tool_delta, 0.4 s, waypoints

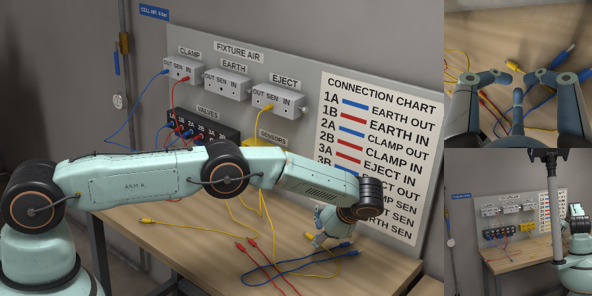R 270 834 1117, -25 81 54, 33 59 -73, 21, tips 0 -19 133, 16 9 132, -16 9 132. Base. Camera 880, 0 46 89, 100 0 0

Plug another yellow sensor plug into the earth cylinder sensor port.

R501499551500498497499t500500500i500500500m500500500 B500500500
